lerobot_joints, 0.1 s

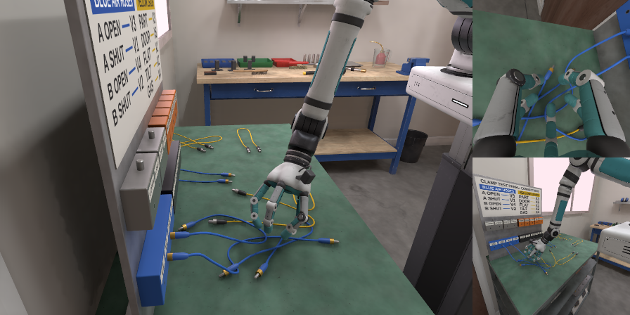R joints -16 54 111 -58 -32 127, 579 261 79, 34 56 -76, 68 -70 -21, 49, tips 0 -32 147, 31 -10 146, 19 26 146, -19 26 147, -31 -10 147. Torso joints 849. Base. Camera 662 797 520, 0 -90 -45, -100 -1 1
{"j1.pos": -15.6, "j2.pos": 54.1, "j3.pos": 111.4, "j4.pos": -58.0, "j5.pos": -31.5, "j6.pos": 127.4, "grip.pos": 31, "thumb_x.pos": 0.0, "thumb_y.pos": -32.5, "thumb_z.pos": 146.6, "index_x.pos": 31.2, "index_y.pos": -10.3, "index_z.pos": 146.5, "middle_x.pos": 19.3, "middle_y.pos": 26.4, "middle_z.pos": 146.3, "ring_x.pos": -19.4, "ring_y.pos": 26.4, "ring_z.pos": 146.8, "little_x.pos": -31.2, "little_y.pos": -10.3, "little_z.pos": 146.5, "t1.pos": 849.5, "forward.pos": 0.0, "left.pos": 0.0, "turn_left.pos": 0.0}

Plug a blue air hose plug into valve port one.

{"j1.pos": -18.7, "j2.pos": 53.4, "j3.pos": 110.3, "j4.pos": -53.0, "j5.pos": -24.9, "j6.pos": 131.6, "grip.pos": 23, "thumb_x.pos": 0.0, "thumb_y.pos": -26.1, "thumb_z.pos": 146.6, "index_x.pos": 22.2, "index_y.pos": -7.3, "index_z.pos": 146.5, "middle_x.pos": 13.3, "middle_y.pos": 18.4, "middle_z.pos": 146.3, "ring_x.pos": -16.3, "ring_y.pos": 22.4, "ring_z.pos": 146.8, "little_x.pos": -22.2, "little_y.pos": -7.3, "little_z.pos": 146.5, "t1.pos": 849.5, "forward.pos": 0.1, "left.pos": 0.0, "turn_left.pos": 0.0}
